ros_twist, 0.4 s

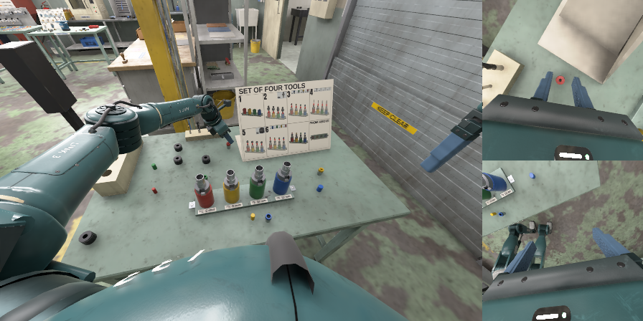R 389 -325 1100, 0 0 -100, 26 -97 0, 110. L 682 197 843, 30 -32 -90, -73 -68 0, 38. Base. Head 12 46. Camera 108 17 1317, 68 14 -72, 21 -98 0

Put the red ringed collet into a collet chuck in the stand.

right_twist: {linear: {x: 0.000, y: 0.000, z: 0.000}, angular: {x: 0.00, y: 0.00, z: 0.00}}
right_gripper: {position: 0.110}
left_twist: {linear: {x: 0.003, y: -0.002, z: -0.045}, angular: {x: 0.00, y: 0.00, z: 0.00}}
left_gripper: {position: 0.038}
cmd_vel: {linear: {x: 0.000, y: 0.000}, angular: {z: 0.000}}
head: {pan: 0.00, tilt: 0.00}
